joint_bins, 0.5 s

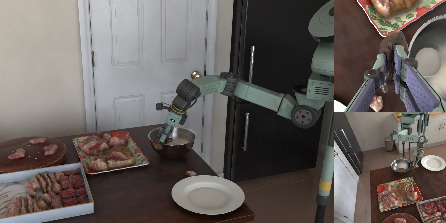R joints 4 103 -82 90 -104 100 69, 735 347 155, 45 -7 -89, 21 -96 18, 10. Torso joints 580. Camera 78 1705 814, 40 -85 -34, -90 -43 1

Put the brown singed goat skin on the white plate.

97 141 122 139 160 134 174 15 127
